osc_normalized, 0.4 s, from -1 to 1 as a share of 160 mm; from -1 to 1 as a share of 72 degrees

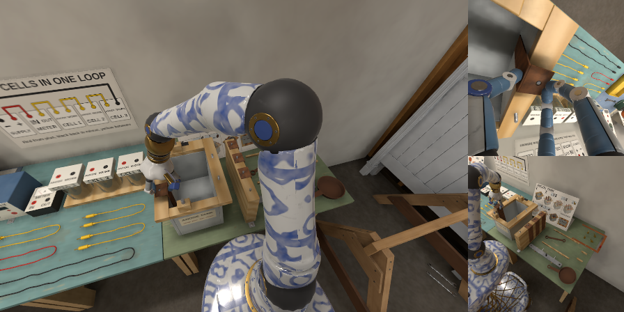R 417 278 237, 0 34 -94, 4 94 34, 25, tips 0 -47 146, 6 4 146, -5 5 147. Base. Camera 15 128 773, 64 -19 -74, -29 -96 0

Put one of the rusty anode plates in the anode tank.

[-0.002, -0.002, -0.017, 0.000, 0.000, 0.000, 0.67, 0.000, 0.000, 0.000, 0.000, 0.000, 0.000, 0.000, 0.000, 0.000, 0.000, 0.000, 0.000]
